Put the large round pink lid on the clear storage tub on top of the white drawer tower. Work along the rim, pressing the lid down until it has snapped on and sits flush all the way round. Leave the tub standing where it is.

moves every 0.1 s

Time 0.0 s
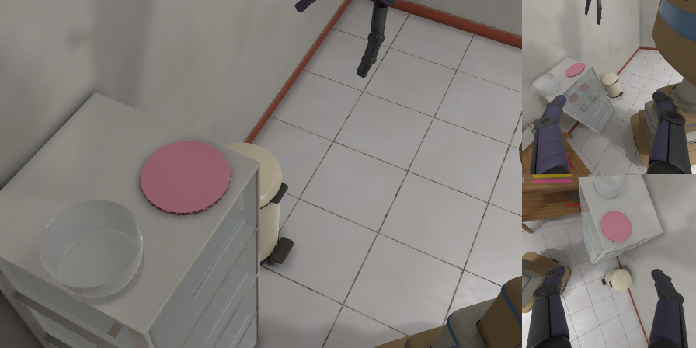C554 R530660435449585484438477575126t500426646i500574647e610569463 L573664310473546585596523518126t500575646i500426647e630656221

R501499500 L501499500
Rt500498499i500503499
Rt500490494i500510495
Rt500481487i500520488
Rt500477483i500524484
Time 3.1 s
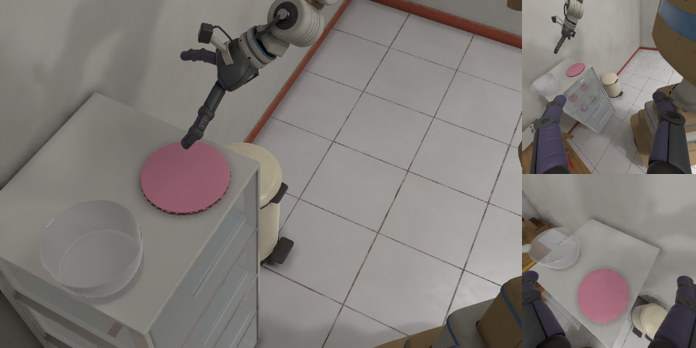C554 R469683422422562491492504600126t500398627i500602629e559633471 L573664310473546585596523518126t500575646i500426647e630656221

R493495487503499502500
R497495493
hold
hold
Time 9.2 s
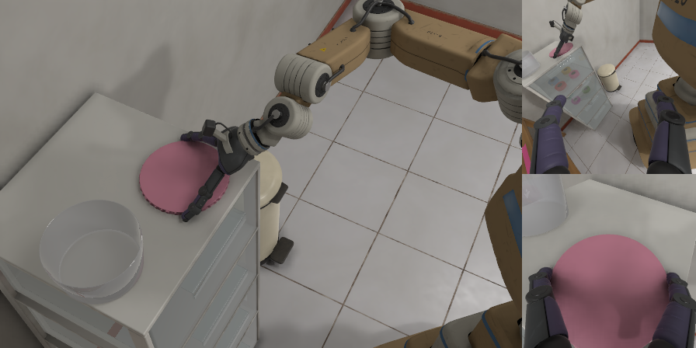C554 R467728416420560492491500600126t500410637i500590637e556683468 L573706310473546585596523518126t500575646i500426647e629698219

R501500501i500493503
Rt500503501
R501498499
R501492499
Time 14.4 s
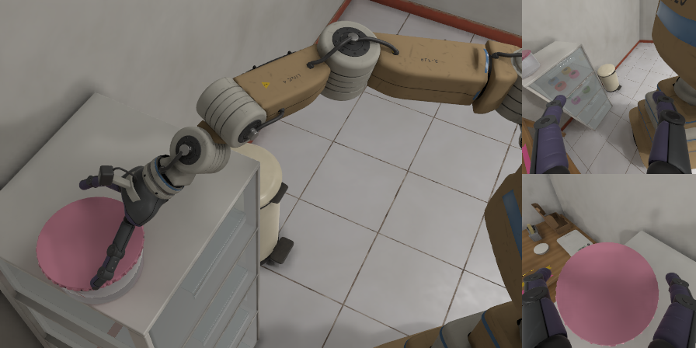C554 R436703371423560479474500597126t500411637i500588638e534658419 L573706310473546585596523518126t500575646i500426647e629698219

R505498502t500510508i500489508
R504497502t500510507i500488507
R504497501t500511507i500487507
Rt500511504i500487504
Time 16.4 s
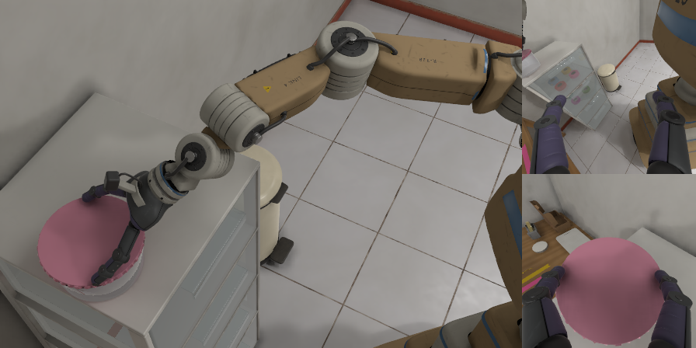C554 R437706371423560480474499597126t500426644i500579643e534660421 L573707310474546585596523518126t500575646i500426647e629698219

R502484501t500502501i500498501
R503488501t500504502i500490504
Rt500504502i500489504
hold
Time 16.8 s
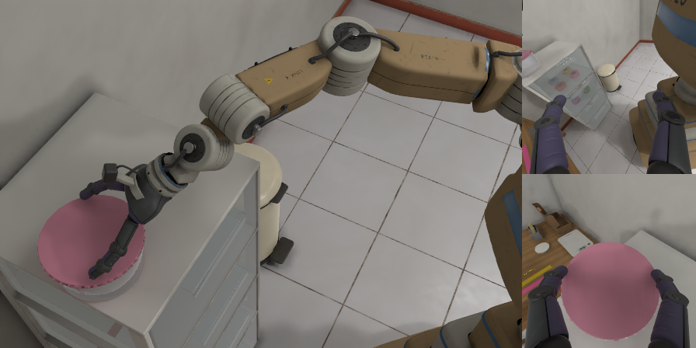C554 R437702371423560479474500596126t500429645i500572646e535657421 L573706310473546585596523518126t500575646i500426647e629698219

Rt500502501i500496501
R500498500500500501500t500506500i500492500
R494496498499500504500t500511500i500487500
R488496497498500507500t500510500i500488500
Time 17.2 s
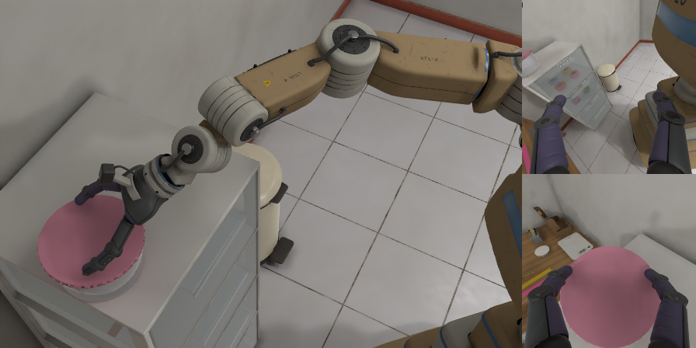C554 R435701370421557478474500596105t500439646i500560646e534658420 L573706310473546585596523518126t500575646i500426647e629698219

R484498496498500508500t500508500i500488500
R482501495497500508500t500505500i500488500
R483503495498500507500t500505500i500488500
R487505497499500504500t500506500i500489500e500510476
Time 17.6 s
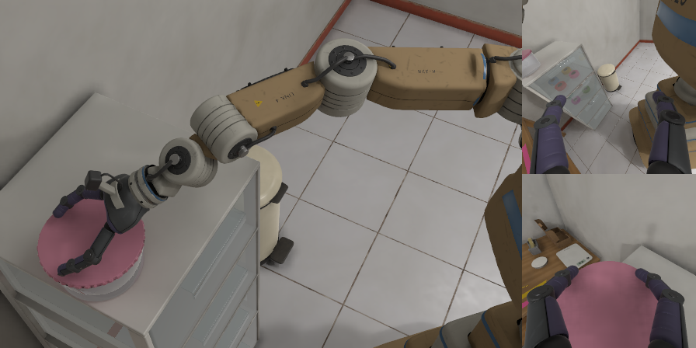C554 R427703368416549477474500596084t500446646i500546646e534663415 L573706310473546585596523518126t500575646i500426647e629698219

R494502498499500502500t500507500i500495500e501506482
R499498500t500508500i500496500e500501492
Rt500508500e500501496
Rt500499500i500493500
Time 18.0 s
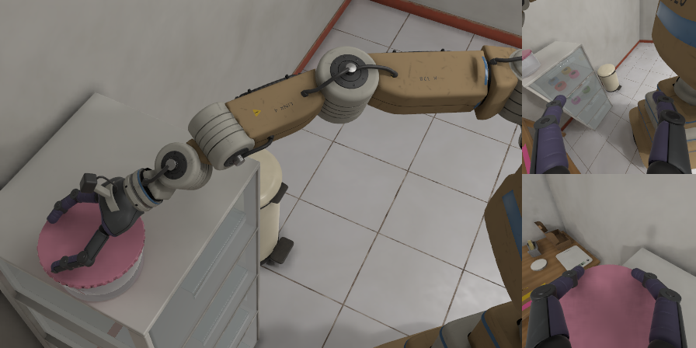C554 R425703368415547477474500596070t500455646i500542646e534663411 L573706310473546585596523518126t500575646i500426647e629698219

Rt500510499i500478496
Rt500502500i500500501
R503501501t500504500i500506501
R503506501
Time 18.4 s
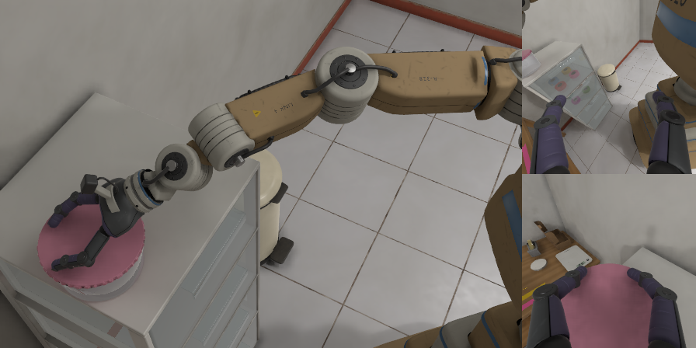C554 R425704368415547477474500596063t500459646i500538647e534663411 L573706310473546585596523518126t500575646i500426647e629698219

R502510501i500505500
R502511501
R503509501
hold
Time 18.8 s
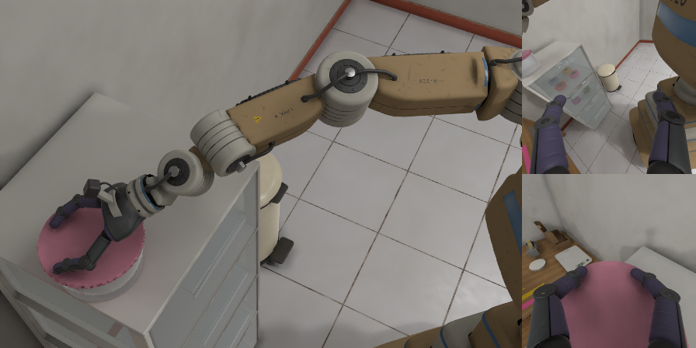C554 R425706367414546477474500597065t500459646i500541647e534665411 L574706310473546585596523518126t500575646i500426647e629698219

R502507502
R502502502t500499500
R503497502
R502492502
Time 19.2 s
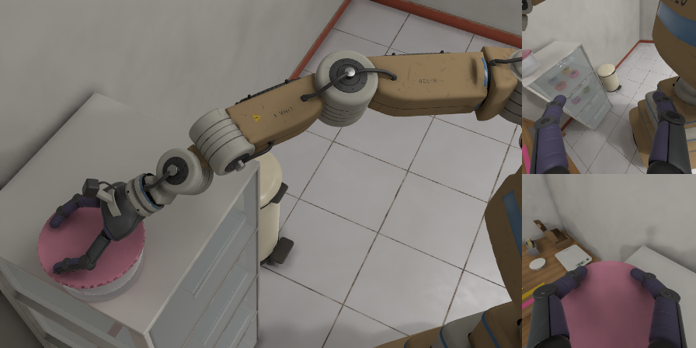C554 R425705368415547477474500596065t500459646i500540647e534665411 L573707310474546585596523518126t500575646i500426647e629698219

R507488503
R521487506501500498500
R534490511501500495500
R543493514502500493500
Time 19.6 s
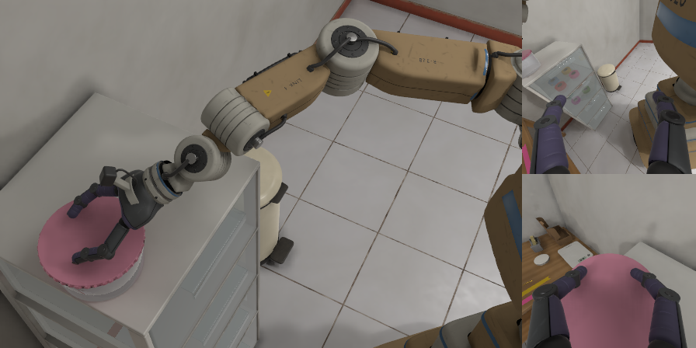C554 R435701370417551478474500597066t500459646i500541647e534659422 L573706310473546585596523518126t500575646i500426647e629698219

R545498514503500491500
R539503511502500491500
R528507508502500493500
R514509505
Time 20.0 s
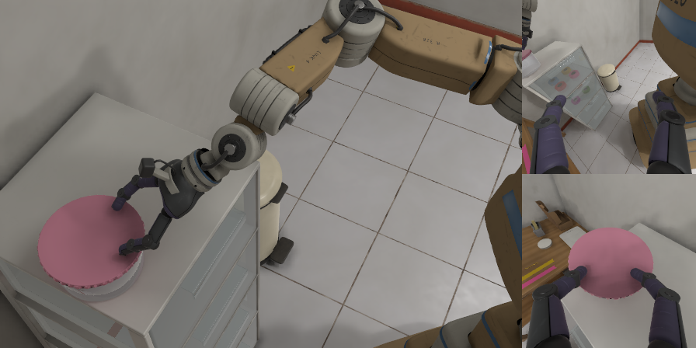C554 R450703374422560479474500597066t500459646i500541647e537654433 L573706310473546585596523518126t500575646i500426647e629698219

R505511502
R502511501
R502510501
R501510501
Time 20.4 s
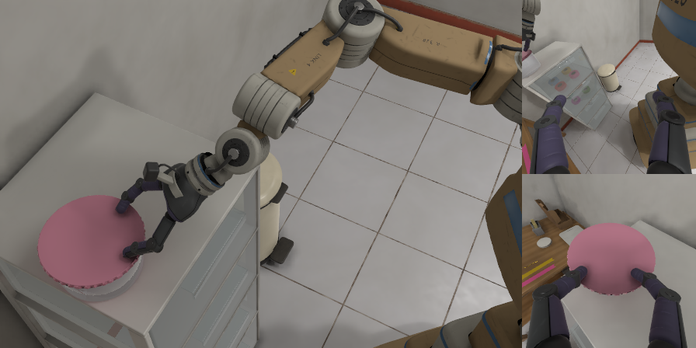C554 R450705374422559479474500597066t500459646i500541646e537655434 L574706310473546585596523518126t500575646i500426647e629698219

R501508502
R501502502
R501495502
R501486501
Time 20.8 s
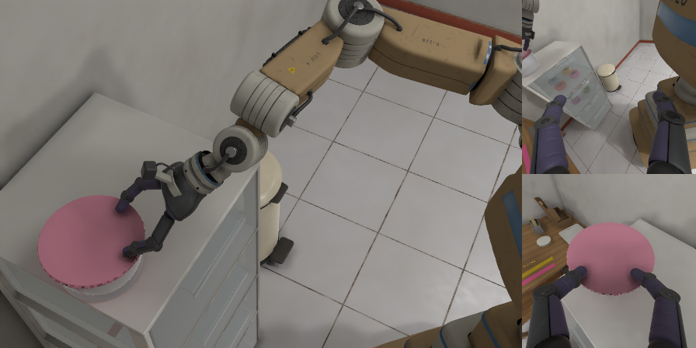C554 R450704375423561480474499597066t500458646i500541647e537655433 L573707310474546585596522518126t500575646i500426647e629698219

R502480501
R503487501
hold
hold
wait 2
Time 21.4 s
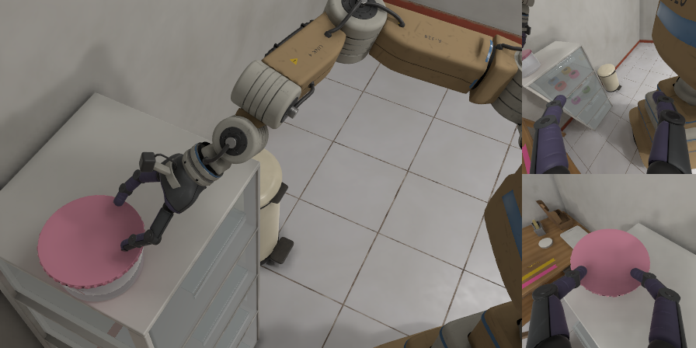C554 R450700375423561479474500597066t500458646i500541647e537652433 L573706310473546585596523518126t500575646i500426647e629698219

R504488501t500491500i500510500
R508477502t500478500i500522500
R513469504t500468500i500532500
R517464505t500479500
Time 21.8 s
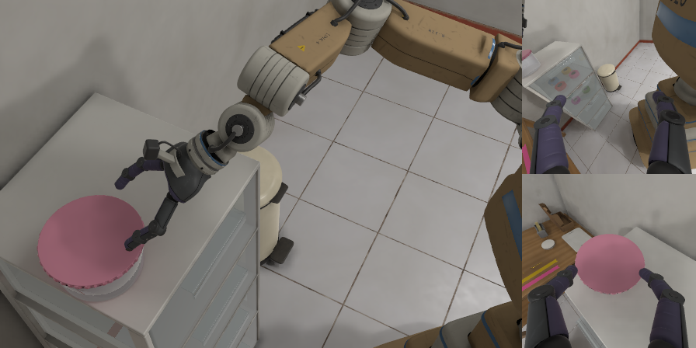C554 R453692375423560479474500597106t500438647i500560648e539648435 L573706310473546585596523518126t500575646i500426647e629698219

R519465505t500490500
R519470506t500495499
R516478505t500496499
R512485503t500499499
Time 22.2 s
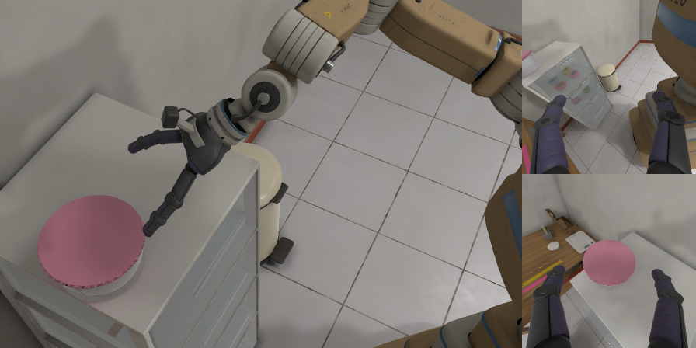C554 R461680377423560479474500596126t500425646i500574647e542642438 L573706310473546585596523518126t500575646i500426647e629698219

R507491502t500501500
hold
hold
hold
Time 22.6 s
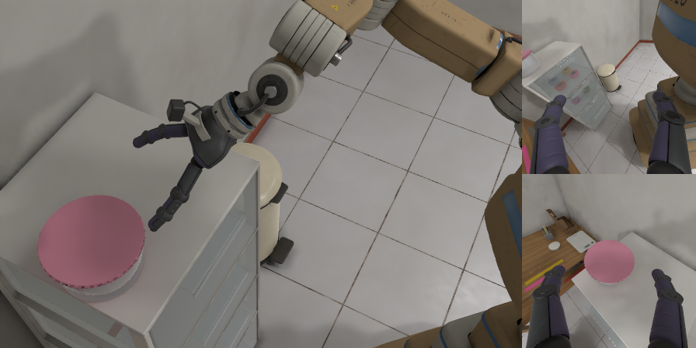C554 R462678378423560479474500597126t500425646i500574647e543640438 L573706310473546585596523518126t500575646i500426647e629698219

hold
hold
hold
hold
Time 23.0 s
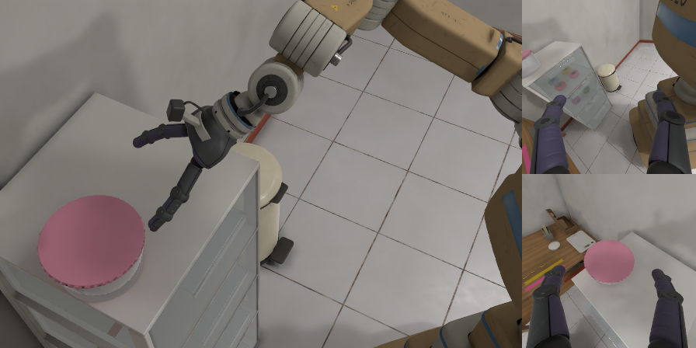C554 R462678378423561479474500597126t500425646i500574647e543640438 L573706310473546585596523518126t500575646i500426647e629698219

hold
hold
hold
hold
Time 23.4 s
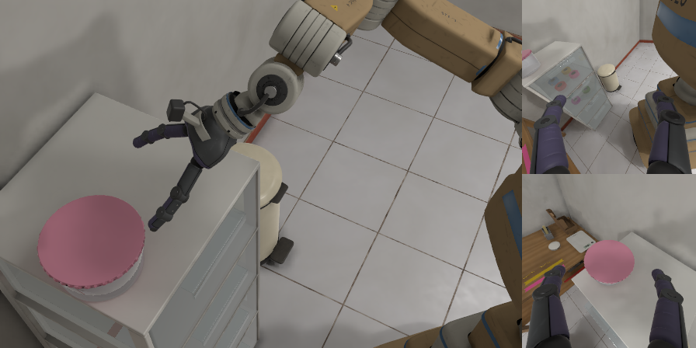C554 R462678378423561479474500597126t500425646i500574647e543640438 L573706310473546585596523518126t500575646i500426647e629698219

done
